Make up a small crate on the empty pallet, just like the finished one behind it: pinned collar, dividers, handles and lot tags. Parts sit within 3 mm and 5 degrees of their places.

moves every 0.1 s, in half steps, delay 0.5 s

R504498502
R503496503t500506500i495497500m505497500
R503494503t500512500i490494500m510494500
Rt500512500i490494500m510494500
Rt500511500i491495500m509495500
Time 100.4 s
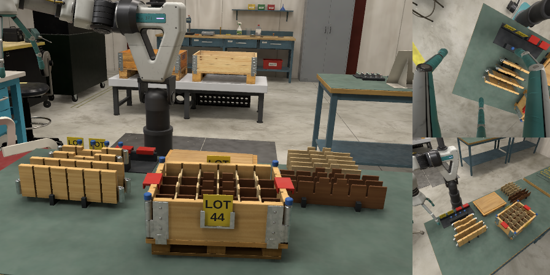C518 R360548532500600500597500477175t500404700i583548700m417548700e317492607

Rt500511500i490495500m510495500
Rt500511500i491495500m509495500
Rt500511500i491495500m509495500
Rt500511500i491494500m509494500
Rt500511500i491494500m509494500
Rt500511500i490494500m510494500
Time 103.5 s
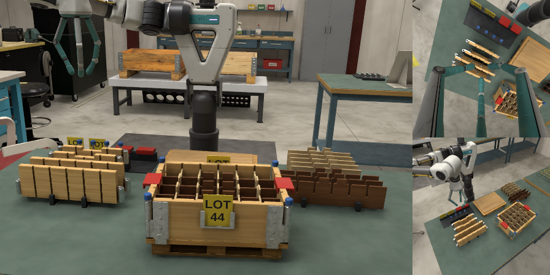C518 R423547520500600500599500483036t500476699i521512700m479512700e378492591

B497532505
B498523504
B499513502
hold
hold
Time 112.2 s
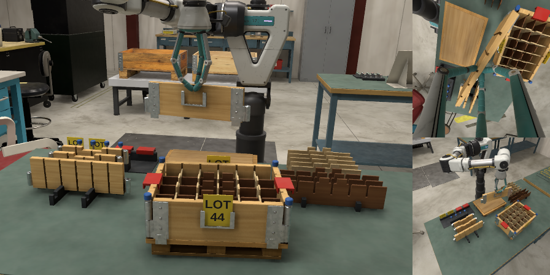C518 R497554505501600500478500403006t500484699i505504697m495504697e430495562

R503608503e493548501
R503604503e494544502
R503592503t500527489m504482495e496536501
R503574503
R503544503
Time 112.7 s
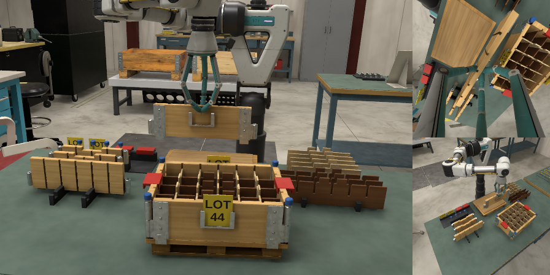C518 R499573506501600501487501401006t500484699i505504697m495504697e430505561

hold
hold
hold
R503496500
hold
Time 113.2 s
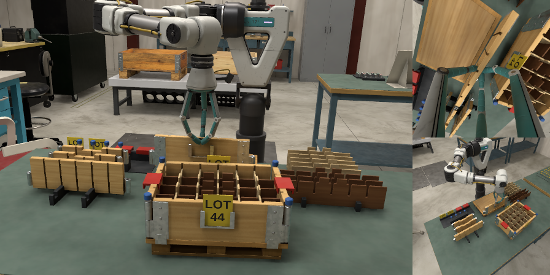C518 R499594506501600501487501401006t500484699i505504697m495504697e430512561

R510494502e503492500
R522492505498498501500
R528492505496498501500
R522496505
R511496504498500501500
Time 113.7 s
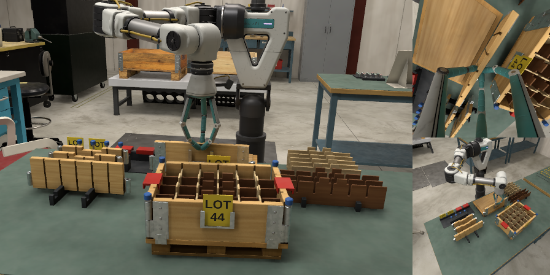C518 R499595506501600500487500401006t500484699i505504697m495504697e430513561

hold
hold
hold
hold
R501502504
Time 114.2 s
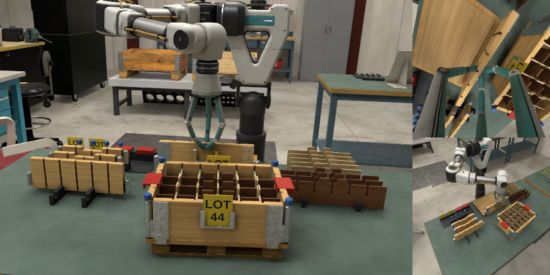C518 R503595506500600499488499401006t500484699i505504697m495504697e431511559

R504510507
R503514510
R503512510
R502506509
R502504506
R504504505
R503506503
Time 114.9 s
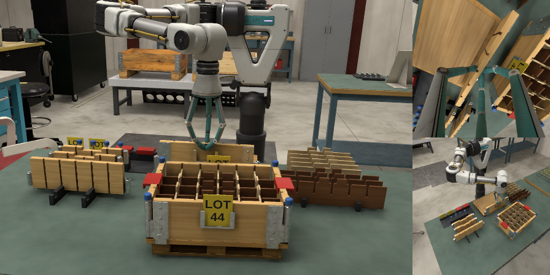C518 R503596507500600499488499401006t500484699i505504697m495504697e431512559

hold
hold
hold
hold
R504496502
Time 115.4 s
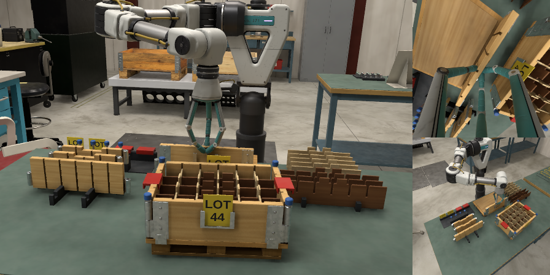C518 R503598508500600499488499401006t500484699i505504697m495504697e431513559

hold
R504498502
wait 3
R502492506
R504488507
R502492506
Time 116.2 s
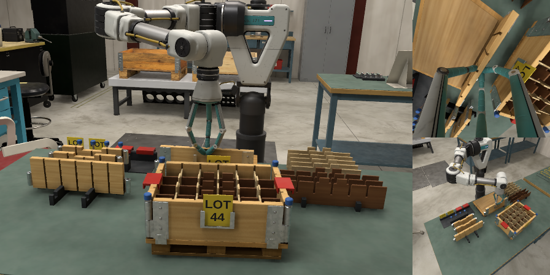C518 R503599508500600499488499401006t500484699i505504697m495504697e431513559

R501498504
hold
R503500503
hold
hold
hold
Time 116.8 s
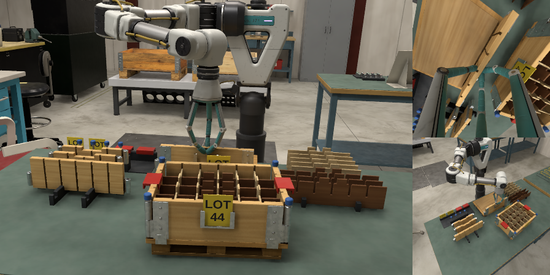C518 R503599508500600499488499401006t500484699i505504697m495504697e431513559

Rt500521492i497487497m503487497
Rt500507498i499495499m501495499
Rt500499500i501500500m499500500
Rt500499500i501500500m499500500
Rt500499500i502501500m498501500
R501498502t500499500i502501500m498501500
Rt500495499i508504500m492504500
Rt500494499i511505501m489505501
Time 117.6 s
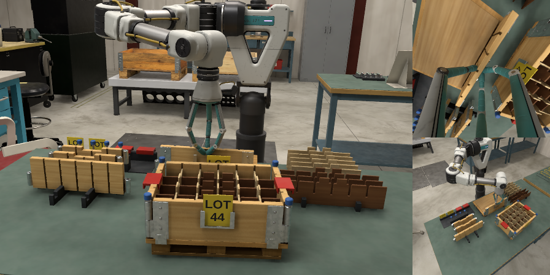C518 R503600509500600499488499401009t500482699i505505697m494505697e431513559

Rt500496500i509504502m491504502
Rt500501501i505502502m495502502
Ri502500501
Ri501500500m499500500
R504494502i501500500
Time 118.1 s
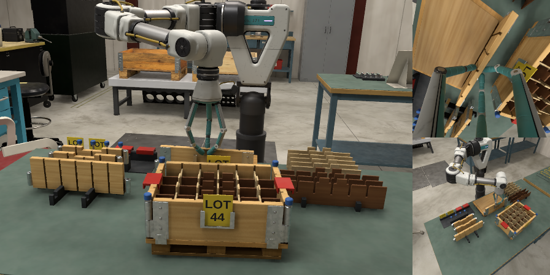C518 R503599509500600499488499401025t500477699i514509697m486509698e431513559

R504474502
R503452503
R498432501500504500500
R491428502501510502500t500498500i502501500m498501500
R473442499500530500500
R452462499500552500500
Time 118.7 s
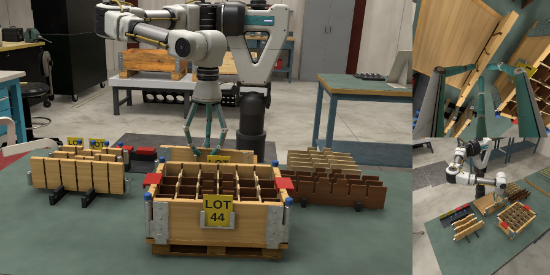C518 R503599509500600499488499401031t500478700i519511699m481511699e431513559

R426486497500576500500
R408500497502592499500
R400508496502602499500
R397512496500606500500
R398514494500608500500
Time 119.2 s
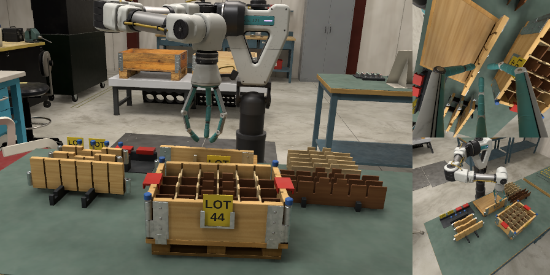C518 R500587508500600499478499402035t500476700i521512699m479512699e428508562

R398514494500608500500
R398512494500608500500
R397512496500608500500
R397512496500606500500e474494543
R397514496501606502500e478494539
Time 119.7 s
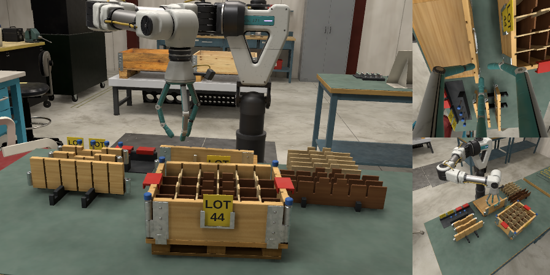C518 R480588507500600499421500439035t500476700i521512699m479512699e419510574

R398512494501608502500e481496537
R398514494500608500500e483504533
R398512494498608501500
R397512496498606501500
R398512494500606503500
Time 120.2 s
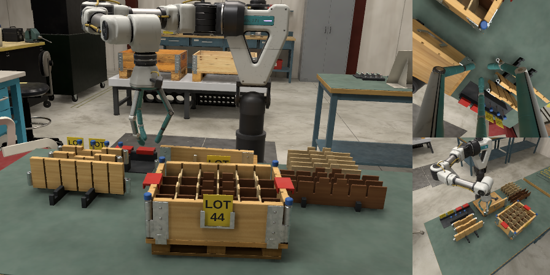C518 R458591506501600500401501513035t500476700i521512699m479512699e413511584

R398514494501606502500
R402516496500604500500
R410518495500596500500
R429520497498576501500
R452522499500552503500
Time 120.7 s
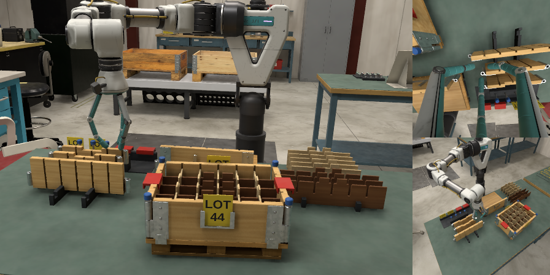C518 R436594504501600500440501580035t500476700i521512699m479512699e410512590

R474516501500530503500
hold
hold
hold
hold
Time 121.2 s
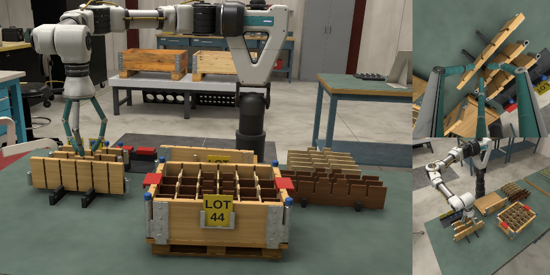C518 R416599503501600500504500600035t500476700i521512699m479512699e410514591

R503512500
R501528502t500502500i498499500m502499500
R501538502t500505498i494496498m506496498
R503538503t500502500i499499500m501499500
R504524502t500506501i496498501m504497501
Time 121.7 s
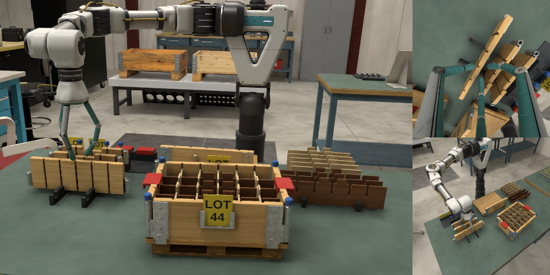C518 R414601502500600500513500599035t500476700i521512699m479512699e410514591

Rt500508501i498499501m502499501
Rt500505500i496498500m504498500
Rt500500499i496497500m505497500
Rt500499500i500499500
Rt500510497i491494496m509494496
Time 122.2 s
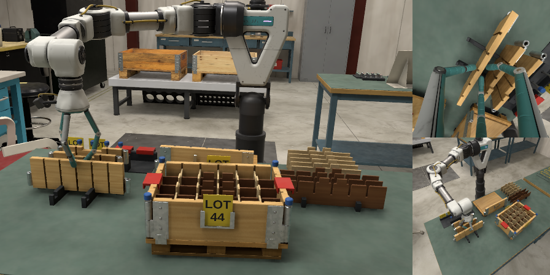C518 R414608502500600500513500599028t500480699i518510699m482510699e410517590

Rt500523492i476487489m522487489
Rt500526490i473484487m525484486
Rt500525490i483484491m518484490
R503492503t500523491i488485493m515484492
R503476503t500522492i489485494m513484493
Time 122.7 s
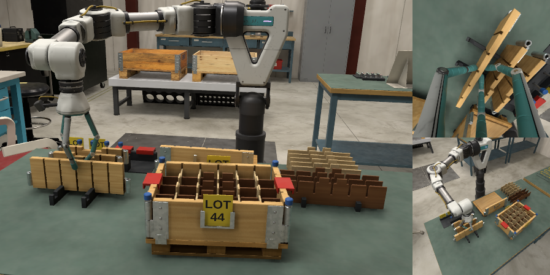C518 R414608502500600500513500599016t500484700i513507699m489507699e410517590

R503452503m512484493e498482501
R504414502i489484493m513483492e497468505
R504382502i489483493m512483492
R504360502t500524491i488483492m513482492
R503352503t500523491i489484493m510483493
R503354503t500523492i491484494m509483494
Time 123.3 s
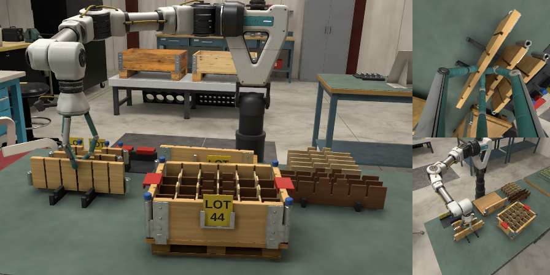C518 R414607502500600500513500599007t500486699i505506697m495507697e410516591

R505362503t500522492i492485494m508483494
R515388508i493485495m507484495
R528418518t500521492i494486495m505484495
R558454537i495487496m504485495
R586480555i496487497m503485496
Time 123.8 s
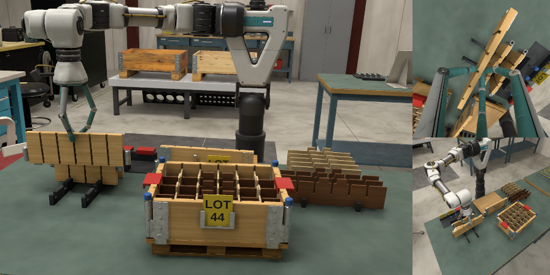C518 R414582502500600500513500599007t500485699i505506697m496506697e409507592

R610502572i497487497e483506545
R621516578e485508541
R627522581m502485496e488506536
R629526582i498487497
R629526582
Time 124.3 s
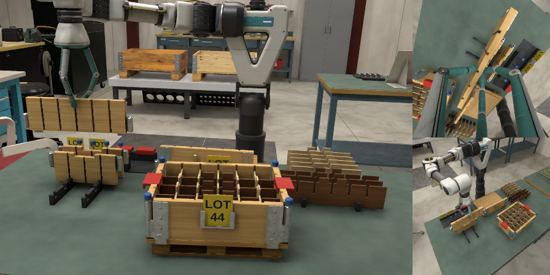C518 R419564506500600500513500599007t500485699i506505697m495506697e409503595

R629524582
R628524583i499487497m501486497
R628526583
R628526583
R627524581
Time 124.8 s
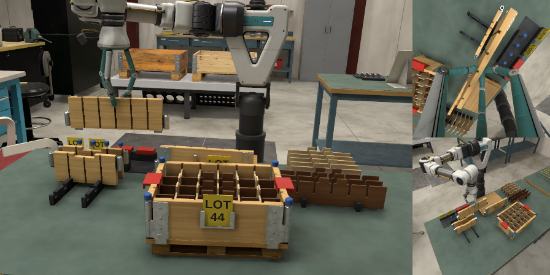C518 R444568522499600499513501599007t500485699i506505697m495506697e406505602

R628524583e512494461
R628524580
R627526581
R625528580503500497500
R617532576
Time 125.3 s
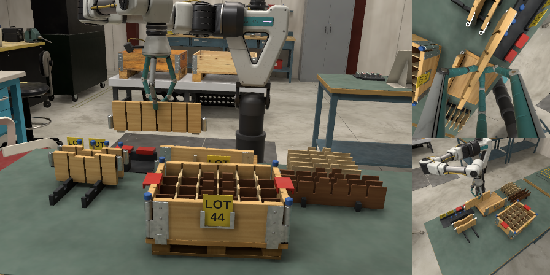C518 R471575539499600499513501599007t500485699i506505697m495506697e407506598

R605536568
R577546550
R546556532e523526462
R520560514e504528489
R506556508e496530501
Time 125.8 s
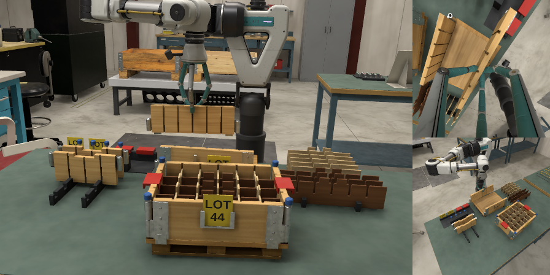C518 R497581555500600500513500599007t500485699i506505697m495506697e415504580

R503538503e494520505
hold
hold
hold
hold
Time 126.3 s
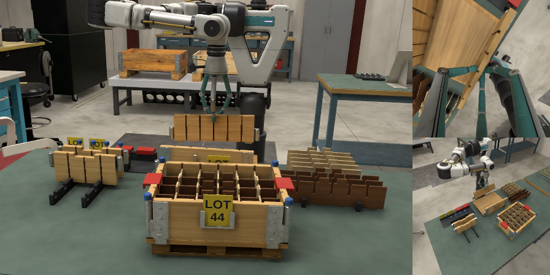C518 R509592563500600501513499599007t500485699i506505697m495506697e422509569

R503502503497504503500
R505508503498508504500
R504512502498508504500
R503512497
R503508497
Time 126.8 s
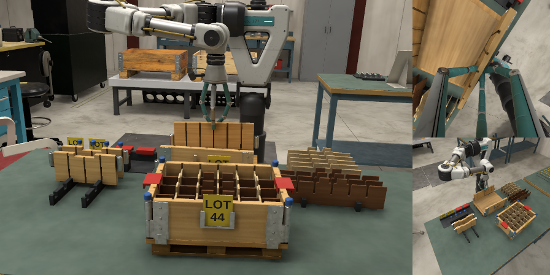C518 R509596563500600501513499599007t500485699i506505697m495506697e422510569

R503506500
R503504500
R503506500
hold
hold
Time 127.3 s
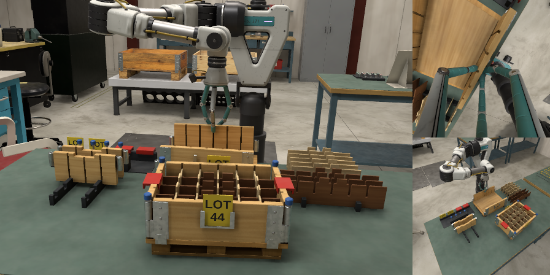C518 R509599563499600500517500599007t500485699i506505697m495506697e424511567

hold
hold
R503494503
R504490505500498500500
R503494503
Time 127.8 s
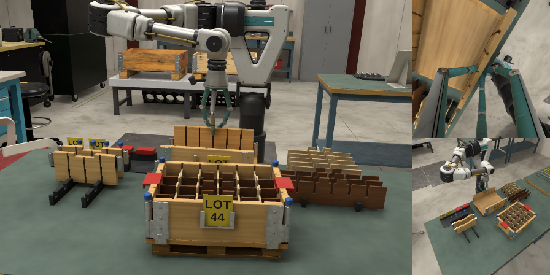C518 R509601563499600500517500599007t500485699i506505697m495506697e424512567

R503498503
R503502503
hold
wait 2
Rt500511497i499494499m501494499
R503498500t500500501i500500501m500500501
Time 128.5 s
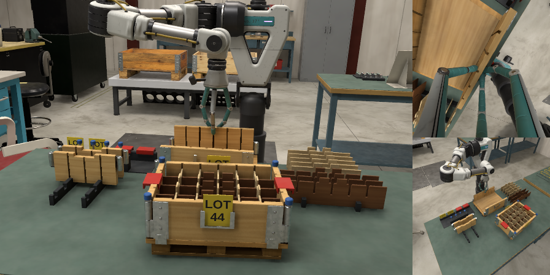C518 R509600563499600500516500599007t500485699i506505697m495506697e424512567

Rt500499500i501500500m499500500
Rt500499500i502500500m498500500
Rt500499499i502500499m497500499
R503500503t500498499i503501500m497501500
Rt500493499i510504501m489504501
Rt500494500i510504502m488504502
Rt500498501m491503502
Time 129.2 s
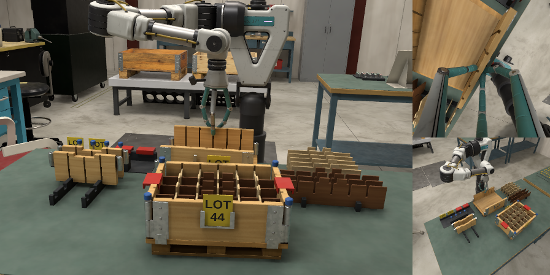C518 R509601563499600500516500599011t500482700i507506698m494507697e424512567

Ri503501501
R504484502i502501500
R504460502
R496442498i501500500
R484438493
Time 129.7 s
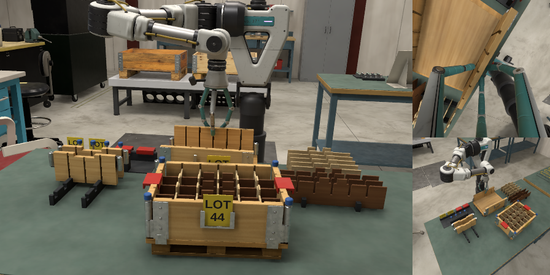C518 R509601563499600500516500599031t500476699i518511699m482511699e424513567

R456452479t500499499i502501500m498501500
R420472461e433488604
R385490445500498500500t500499500e424502633
R365504436m499500500e430512640
R357514433e442516633
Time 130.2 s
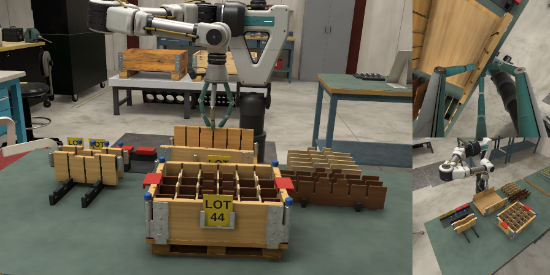C518 R509593563499600500516500599032t500477700i520511699m481512699e422509569

R354518430500498500500e459518613
R354518427e469514597
R354518427498498501500e478512576
R354518430498498501500e485510560
R354518430e491508542
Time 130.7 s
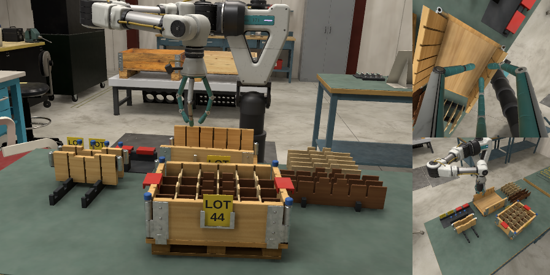C518 R486591551499600500515500599036t500476700i521512699m479512700e409509593

R354518430498498501500
R354518427
R356516428498498501500
R361516432
R379514440498498501500
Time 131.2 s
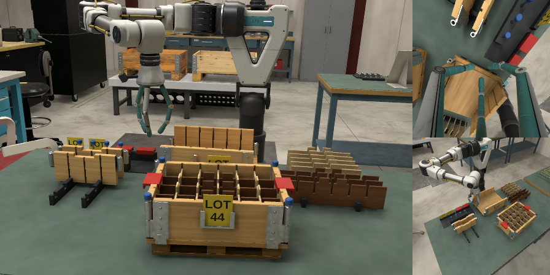C518 R454596536500600501514499599036t500476700i521512699m479512700e405511607

R406510454
R439504471
R470500486
hold
R500496500
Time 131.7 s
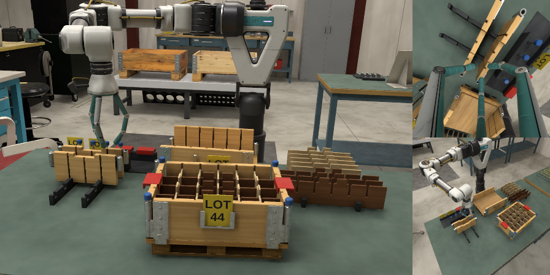C518 R424600520501600501513499599036t500476700i521512699m479512700e405513606

hold
hold
hold
R500516500
R499536498t500502500i498499500m502499500
